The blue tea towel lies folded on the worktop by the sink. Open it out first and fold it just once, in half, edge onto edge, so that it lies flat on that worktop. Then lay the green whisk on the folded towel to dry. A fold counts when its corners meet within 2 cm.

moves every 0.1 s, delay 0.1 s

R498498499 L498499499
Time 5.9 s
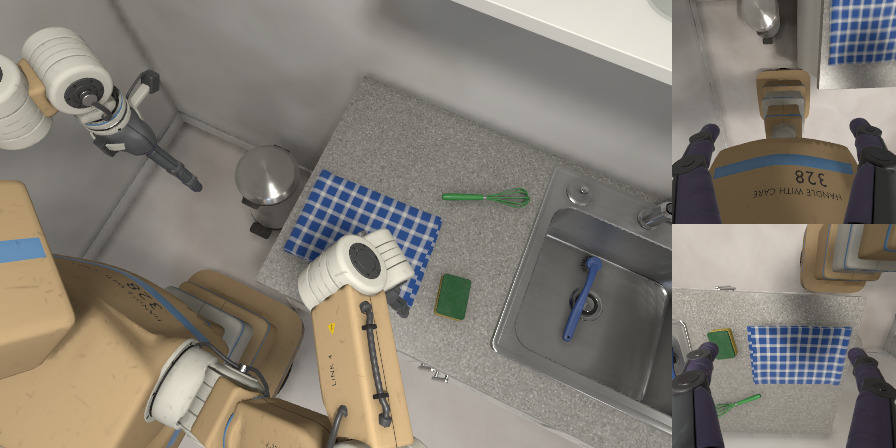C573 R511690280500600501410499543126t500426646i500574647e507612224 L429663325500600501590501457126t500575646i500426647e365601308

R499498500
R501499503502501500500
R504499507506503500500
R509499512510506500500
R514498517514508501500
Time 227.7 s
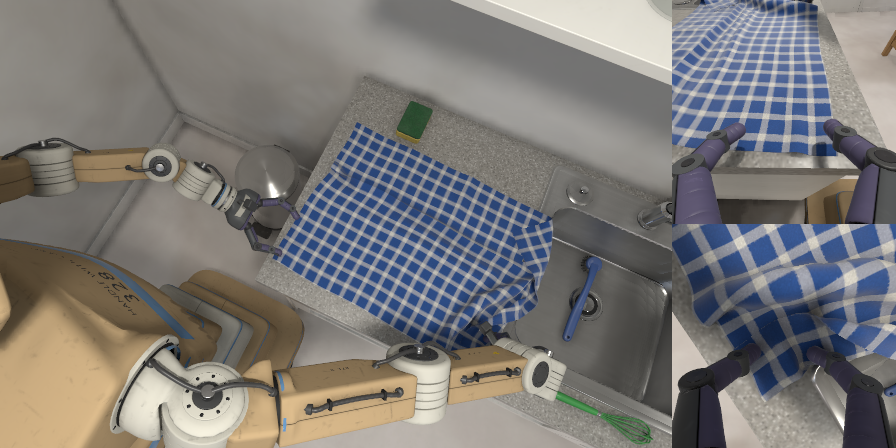C573 R580758260487597522585500553044t500470646i500530646e527671245 L472752323578552467461500408078t500548646i500453646e365696338

Rt500513497i500482495
R496498500t500509498i500488497
R496498500t500504500i500496500
R496498499t500501502i500502503
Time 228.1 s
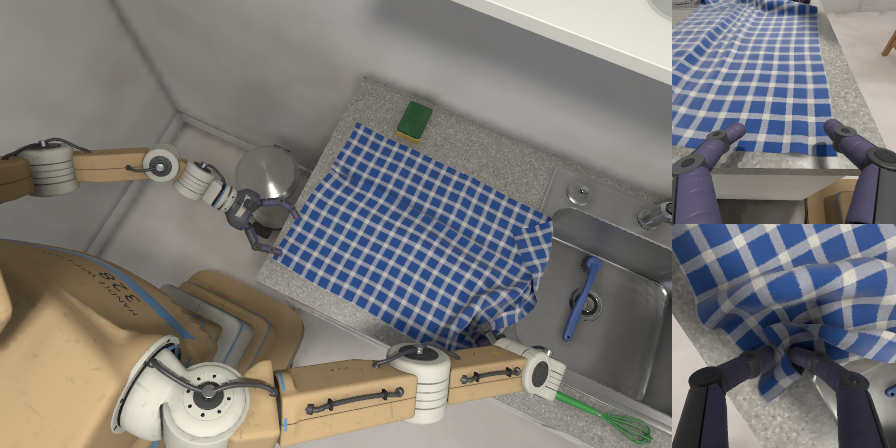C573 R580759260487597522585500553012t500484643i500512642e527671245 L472752323578552467461500408078t500548646i500453646e365696338

R496499499t500499502i500503503
Ri500503502
hold
Rt500498501i500503501
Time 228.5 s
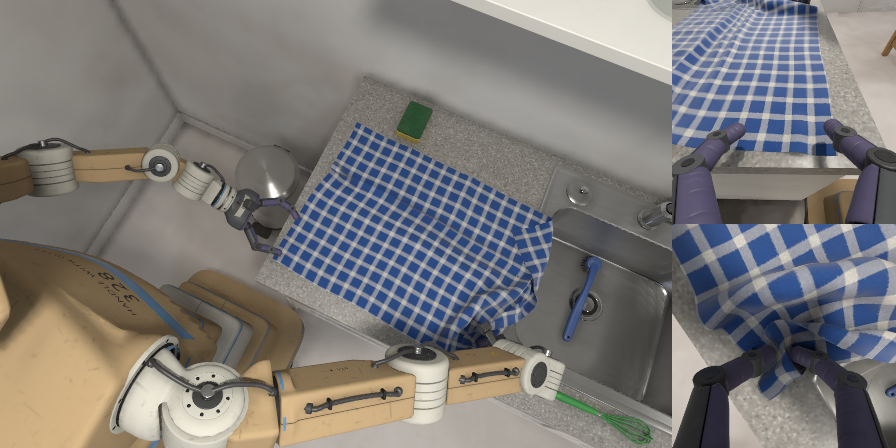C573 R580759260487597522585500553013t500484644i500514644e527671245 L472752323578552467461500408078t500548646i500453646e365696338

Rt500495502i500506502
Rt500491502i500510502
Rt500490502i500511502
Rt500490501i500511502
Rt500492501i500510502
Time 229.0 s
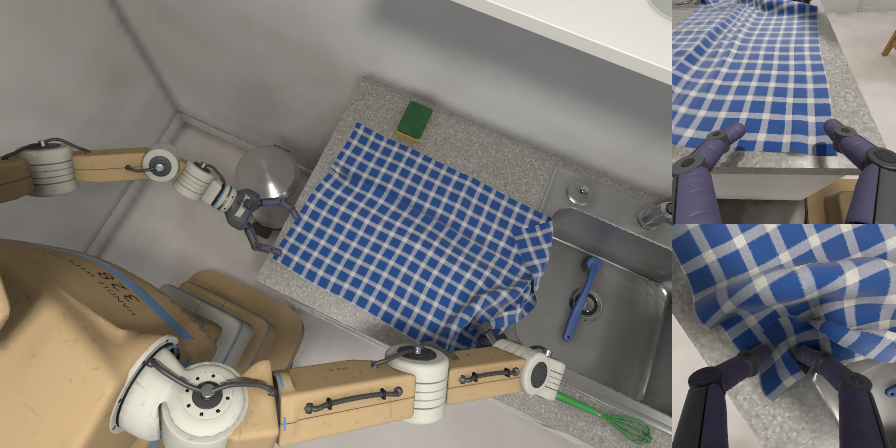C573 R580759260487597522585500553025t500478645i500520645e527671245 L472752323578552467461500408078t500548646i500453646e365696338

Rt500493501i500509502
R496499500t500495502i500509503
Rt500500501i500501501
Rt500506499i500492499
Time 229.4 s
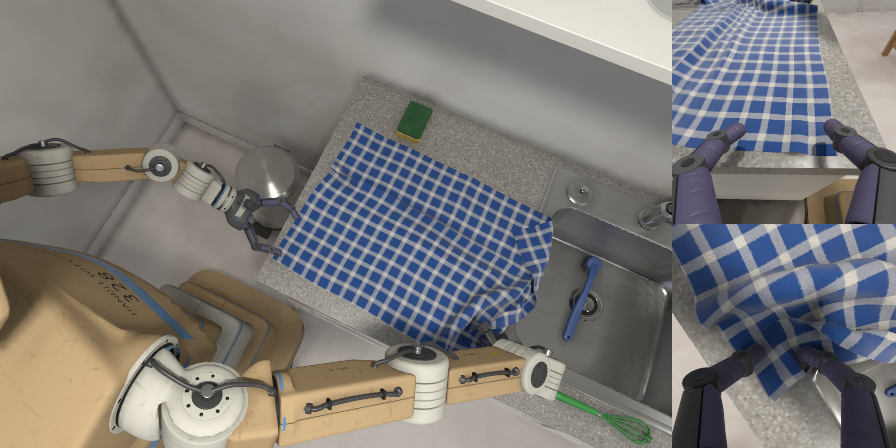C573 R580759260487597522585500553034t500473646i500523646e527671245 L472752323578552467461500408078t500548646i500453646e365696338

R496499499t500512496i500484495
Rt500513496i500482494
Rt500511497i500486495
Rt500507499i500491498
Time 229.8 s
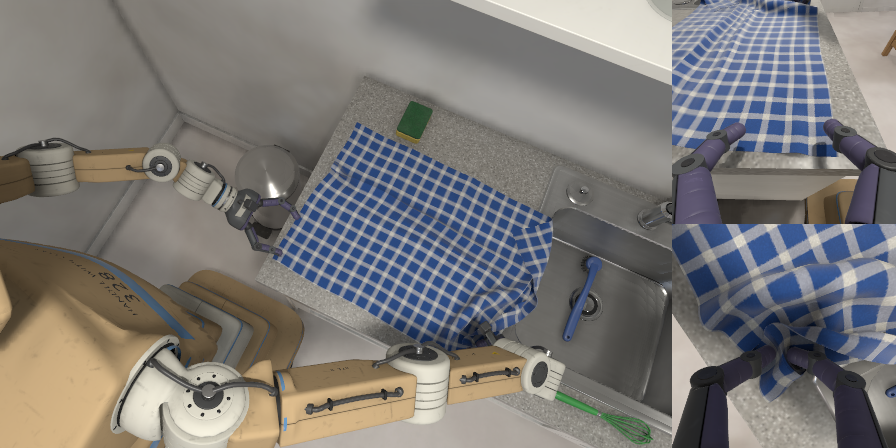C573 R580759260487597522585500553006t500486642i500508641e527671245 L472752323578552467461500408078t500548646i500453646e365696338

R496497500t500503500i500497500
R496498500t500501501i500500502
R496499500t500500501i500502502
Rt500499502i500503503
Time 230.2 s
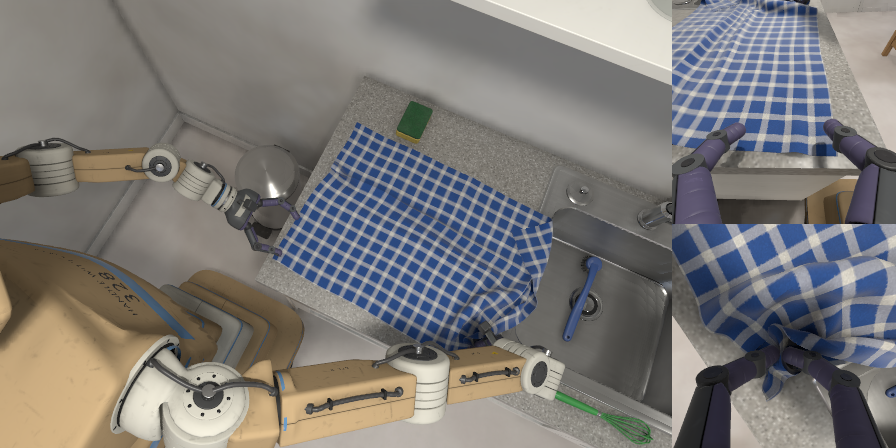C573 R580759260487597522585500553002t500488643i500507643e527671245 L472752323578552467461500408078t500548646i500453646e365696338

Rt500498502i500503502
Ri500503502
Ri500503501
Rt500496502i500505502
Rt500497502i500506502
Rt500497503i500506503
R496499499t500498501i500502501
